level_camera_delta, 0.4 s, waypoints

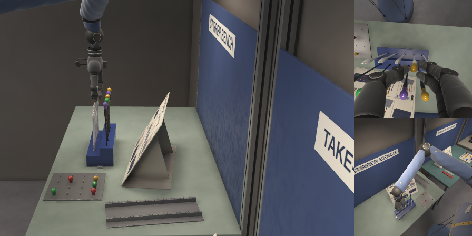R -340 612 1945, -1 100 0, -8 0 100, 17, tips 0 -21 177, 15 19 178, -15 19 179. Base. Camera 866, 1 34 94, 100 -3 0

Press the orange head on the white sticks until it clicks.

R500502496500500500483t500510500i500491500m500491500 B500500500
